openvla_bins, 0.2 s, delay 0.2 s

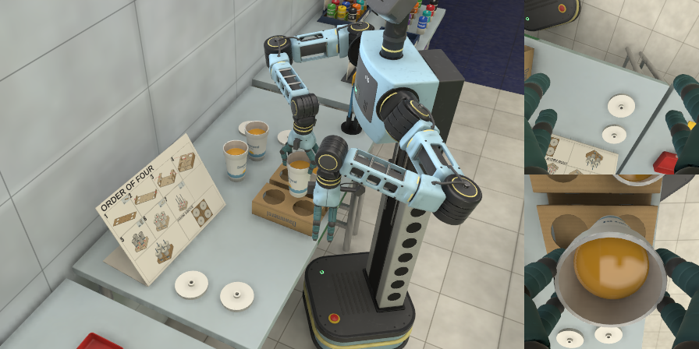R 123 -37 1684, -1 75 67, 89 31 -34, 68, tips 19 -42 131, 19 42 130, -19 41 131, -19 -44 131. L 161 117 1367, -1 75 66, -13 66 -74, 104, tips 19 60 131, 19 -60 131, -19 -60 131, -19 60 131. Base. Camera 1325, 0 -75 -66

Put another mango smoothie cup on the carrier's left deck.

129 133 131 128 128 128 121 128 128 128 128 128 128 128 128 128 128 128 128 128 128 128 128 128 128 236 128 128 128 128 128 128 128 128 128 128 128 128 128 128 128
